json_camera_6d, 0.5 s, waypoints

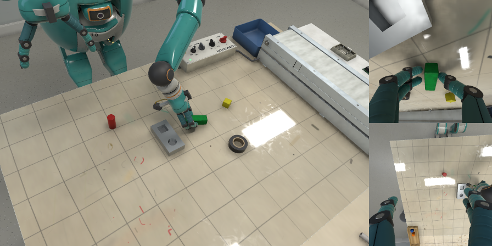R -284 -160 632, -10 61 78, 83 -39 40, 126, tips 0 -75 146, 12 74 147, -12 74 147. L 22 -15 971, 38 53 76, -9 -79 60, 31, tips 0 24 145, 12 -24 146, -12 -24 146. Camera 774, 10 -61 -79
{"right": {"position": [-0.284, -0.160, 0.632], "rotation": [-0.550, -0.690, 0.470, 0.829, -0.386, 0.404], "gripper": 0.126, "thumb": [0.000, -0.075, 0.146], "index": [0.012, 0.074, 0.147], "middle": [-0.012, 0.074, 0.147]}, "left": {"position": [0.022, -0.015, 0.971], "rotation": [-0.921, 0.299, 0.250, -0.094, -0.793, 0.601], "gripper": 0.031, "thumb": [0.000, 0.024, 0.145], "index": [0.012, -0.024, 0.146], "middle": [-0.012, -0.024, 0.146]}}

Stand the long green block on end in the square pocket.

{"right": {"position": [-0.283, -0.160, 0.632], "rotation": [-0.551, -0.690, 0.470, 0.829, -0.386, 0.404], "gripper": 0.126, "thumb": [0.000, -0.075, 0.146], "index": [0.012, 0.074, 0.147], "middle": [-0.012, 0.074, 0.147]}, "left": {"position": [0.022, -0.015, 0.972], "rotation": [-0.919, 0.307, 0.248, -0.100, -0.789, 0.606], "gripper": 0.023, "thumb": [0.000, 0.022, 0.145], "index": [0.012, -0.021, 0.146], "middle": [-0.012, -0.019, 0.147]}}
